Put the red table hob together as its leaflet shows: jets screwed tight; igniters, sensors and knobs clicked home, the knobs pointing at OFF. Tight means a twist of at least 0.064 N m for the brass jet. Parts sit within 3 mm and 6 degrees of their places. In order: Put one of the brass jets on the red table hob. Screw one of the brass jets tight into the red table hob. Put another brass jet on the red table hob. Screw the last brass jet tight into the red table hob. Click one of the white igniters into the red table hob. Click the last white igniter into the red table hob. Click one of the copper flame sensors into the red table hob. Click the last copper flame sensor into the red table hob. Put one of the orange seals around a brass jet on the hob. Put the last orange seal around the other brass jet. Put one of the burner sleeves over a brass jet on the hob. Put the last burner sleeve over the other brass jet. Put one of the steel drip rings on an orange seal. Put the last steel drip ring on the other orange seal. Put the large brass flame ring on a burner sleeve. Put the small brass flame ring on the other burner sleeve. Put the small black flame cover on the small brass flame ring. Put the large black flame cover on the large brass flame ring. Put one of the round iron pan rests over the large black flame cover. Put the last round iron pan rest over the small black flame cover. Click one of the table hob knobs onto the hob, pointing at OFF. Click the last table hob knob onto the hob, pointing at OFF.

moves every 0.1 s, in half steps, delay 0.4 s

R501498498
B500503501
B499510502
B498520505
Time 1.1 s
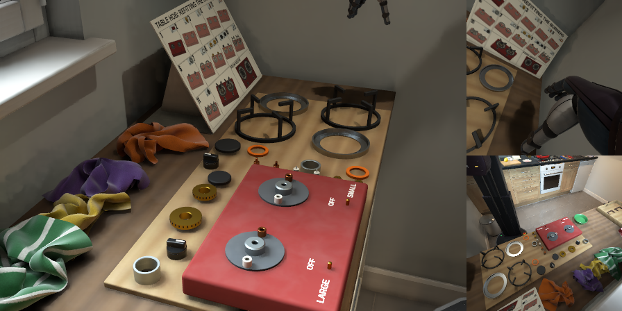C529 R584585578500600500423500564081t513490603i518589604m503590605r489590602l476588586e668551577

B496530508
B495540510
B494548512
B494556514
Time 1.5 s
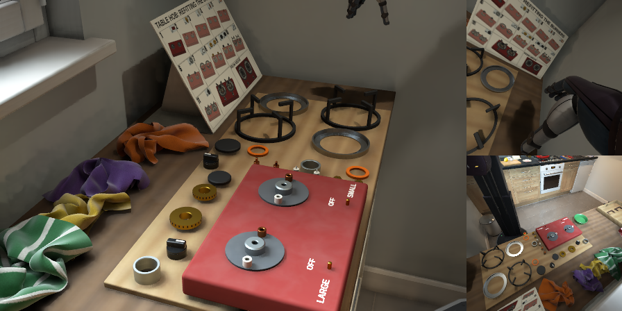C529 R582585576500600500423500564081t513490603i518589604m503590605r489590602l476588586e667551575

R499500496 B493561516
B492565517
B492568517
B492570517
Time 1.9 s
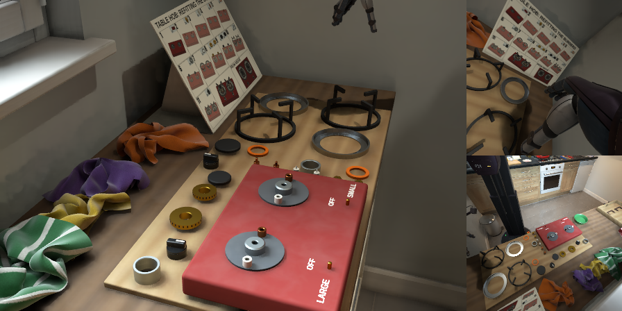C529 R569584557500600500421500561081t513490603i518589604m503590605r489590602l476588586e655551561

B491571518
B491569518
B492565517
B493560515
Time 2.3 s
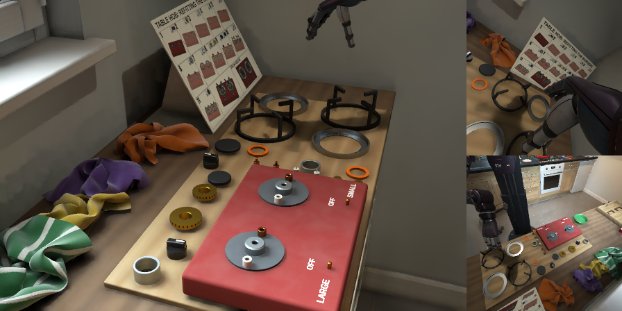C529 R550585528500600500418500557081t513490603i518589604m503590605r489590602l476588586e637551537

B494555514
B495548512
B496539510
B496529507
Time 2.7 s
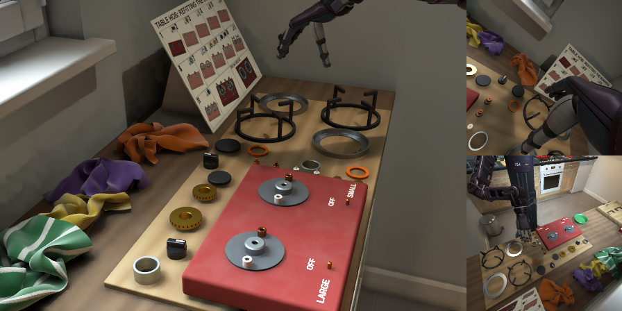C529 R532585496500600500415500553081t513490603i518589604m503590605r489590602l476588586e618551510

B497520505
hold
hold
hold
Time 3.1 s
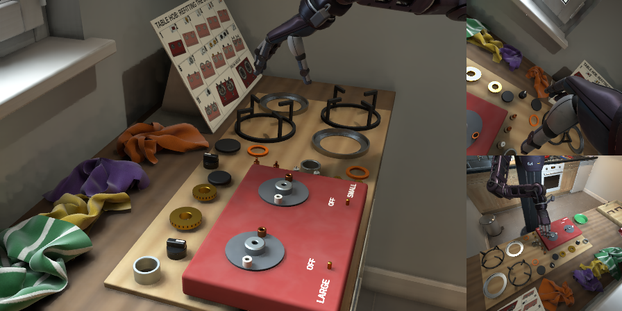C529 R521585475500600500413500550081t513490603i518589604m503590605r489590602l476588586e606551490

hold
hold
R500498494
hold
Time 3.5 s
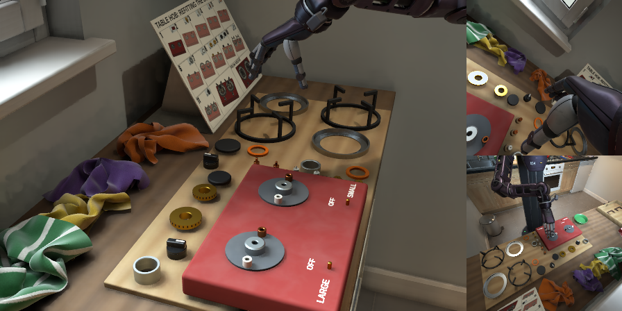C529 R520585472500600500413500550081t513490603i518589604m503590605r489590602l476588586e603551485

hold
hold
hold
hold
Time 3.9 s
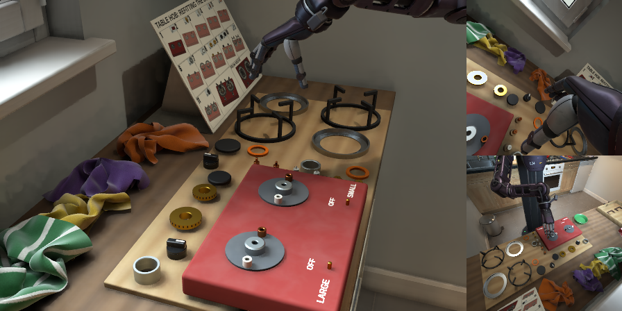C529 R520585472500600500413500550081t513490603i518589604m503590605r489590602l476588586e603551485

Re497494510
Re496492513
R501496498e495492517
Re493490515
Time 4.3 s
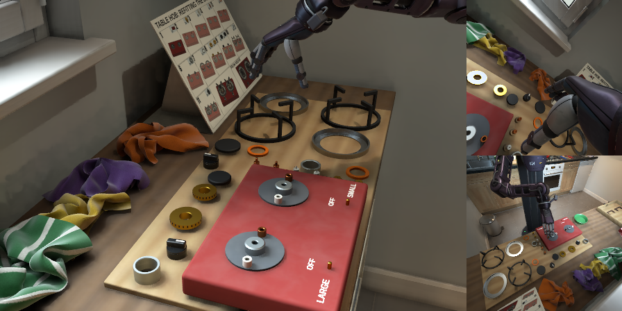C529 R520585472500600500413500550081t513490603i518589604m503590605r489590602l476588586e603551485

Re493490517
Re493490517
Re492492518
Re493490517
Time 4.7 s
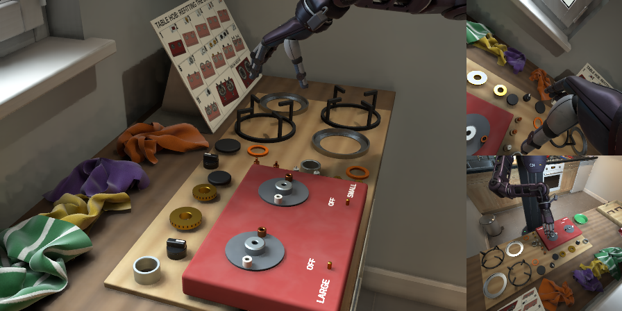C529 R520585472500600500413500550081t513490603i518589604m503590605r489590602l476588586e603550487

Re493490517
Re493492515
Re494496513
Re494494511
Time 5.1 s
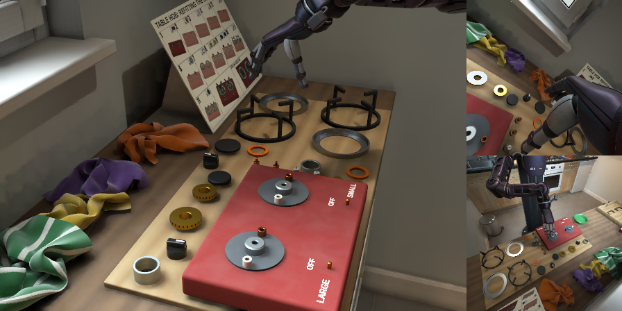C529 R520585472500600500413500550081t513490603i518589604m503590605r489590602l476588586e601548491

Re494492511
Re495494509
Re496498507
Re496500505
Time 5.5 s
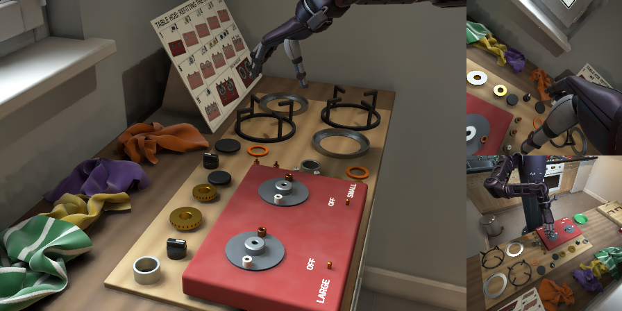C529 R520584472500600500413500550081t513490603i518589604m503590605r489590602l476588586e600546494

Re497502503
Re497502503
Re497504501
hold
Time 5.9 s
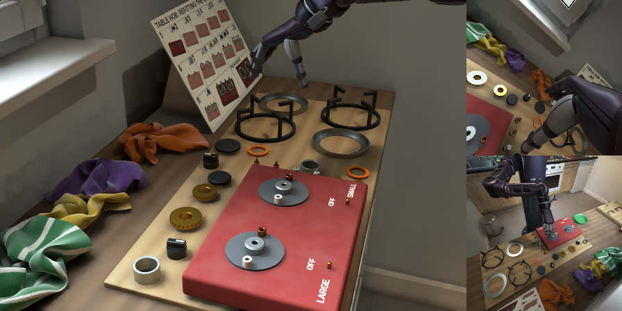C529 R520584472500600500413500550081t513490603i518589604m503590605r489590602l476588586e599546495

hold
Re503500499
Re501500498
Re501506498
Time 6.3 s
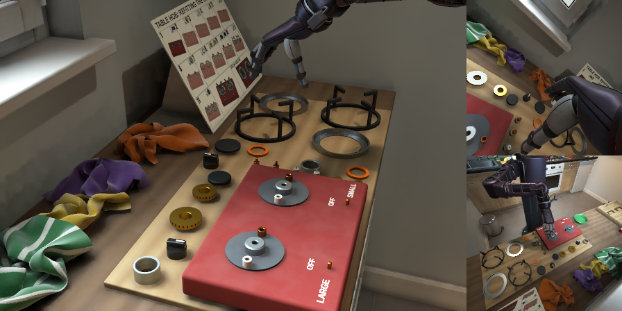C529 R520584472500600500413500550081t513490603i518589604m503590605r489590602l476588586e599546496

Re501508496
Re501510496
Re501510496
Re501508496
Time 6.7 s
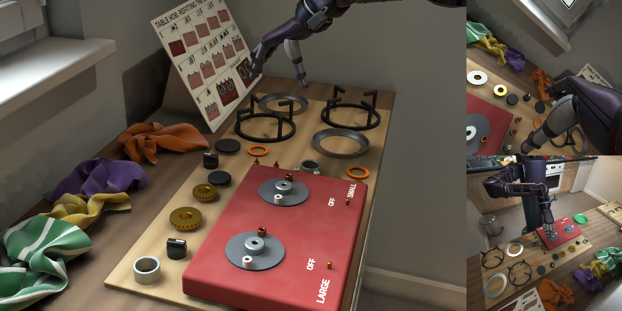C529 R520585472500600500413500550081t513490603i518589604m503590605r489590602l476588586e599546496

Re501506496
Re501506496
R501500498e503506497
Re503504497
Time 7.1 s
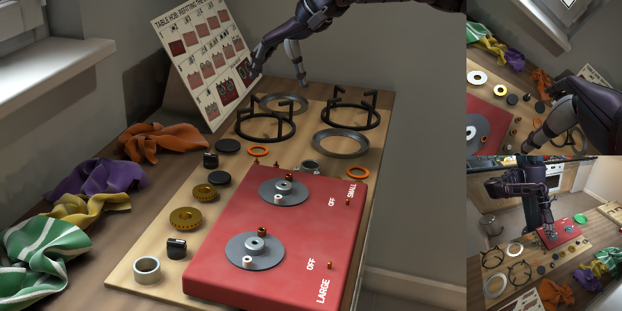C529 R520584472500600500413500550081t513490603i518589604m503590605r489590602l476588586e599548495

hold
R501500496e501502498
hold
hold
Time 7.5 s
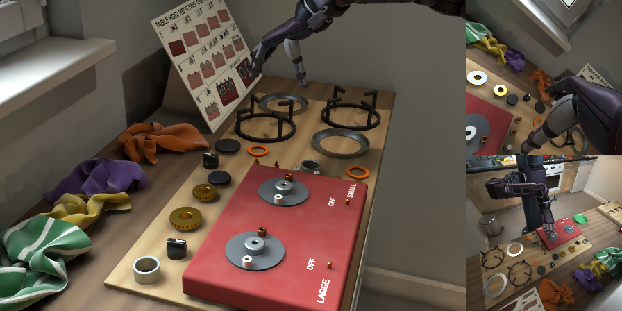C529 R520584472500600500413500550081t513490603i518589604m503590605r489590602l476588586e599549494

hold
hold
hold
Ri499500500m500492500r500497501
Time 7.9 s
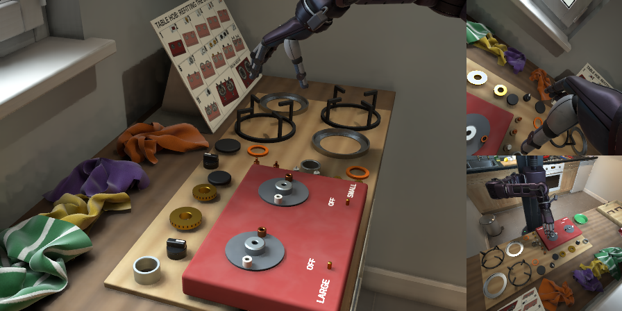C529 R520585472500600500413500550081t513490603i518589604m503590605r489590602l476588586e600550494

Ri497500500m500471494r500480500l501490505
Ri496500500m501453476r501451484l504464503
Ri496500500m502458464r502449462l506447484
Rm502476467r502466457l505457462
Rr501490469l502481462
Rm500498493
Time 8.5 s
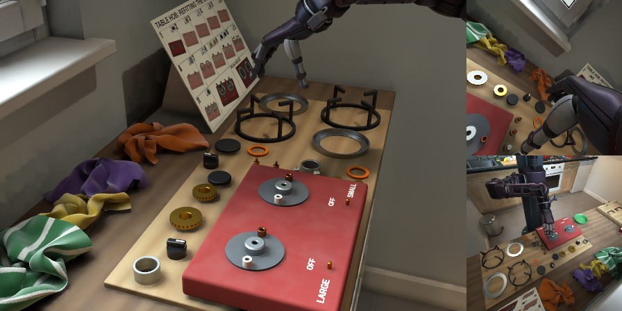C529 R520585472500600500413500550077t513490603i516589604m503570603r489577603l477583589e600550494

Rm500500495
R508500496500498500500t500508501i500492501r500500498l500500498
R527506494500490500500t500511501i500488501e525492514
R551510493500480500500t500515501i500488501e548484526
